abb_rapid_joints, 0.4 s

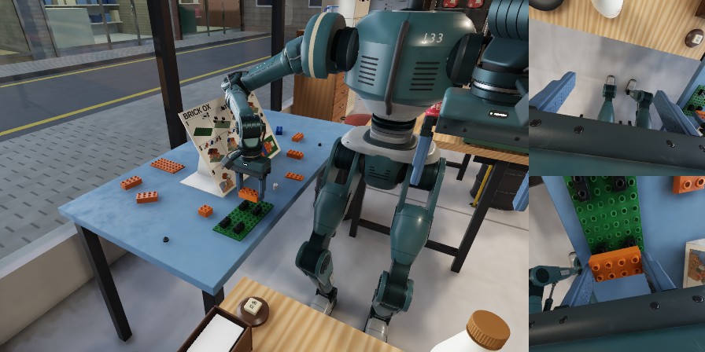R joints 2 64 -28 126 -126 86 44, 301 -309 72, 0 0 -100, 0 -100 0, 63. L joints 86 30 -62 84 83 -115 51, 512 169 360, 0 0 -100, 0 -100 0, 110. Torso joints 378. Base. Camera 946 109 575, -75 -43 -50, -50 87 0
T_ROB_R: MoveAbsJ [2.4,64.2,-28.2,125.5,-125.6,86.4,43.7], vmax, fine, tool0;
T_ROB_R: g_MoveTo 62.8;
T_ROB_L: MoveAbsJ [85.5,30.0,-61.6,84.0,82.8,-115.5,51.4], vmax, fine, tool0;
T_ROB_L: g_MoveTo 110.0;
Set_torso [378.3];
Set_base [0.0,0.0,0.0];

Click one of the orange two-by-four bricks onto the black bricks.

T_ROB_R: MoveAbsJ [1.4,63.1,-29.5,123.7,-127.9,84.3,43.1], vmax, fine, tool0;
T_ROB_R: g_MoveTo 52.9;
Set_base [-0.1,0.0,0.0];
